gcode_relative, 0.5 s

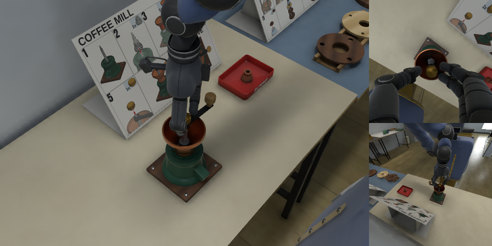R 503 31 212, 0 0 -100, 56 -83 0, 40, tips 0 -32 176, 15 31 178, -15 31 178. Camera 103 434 873, 45 -45 -77, -71 -70 0

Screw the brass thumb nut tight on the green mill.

G91 G1 X-0.8 Y-0.5 Z-0.2 A0.1 B0.0 C51.5 S40.4
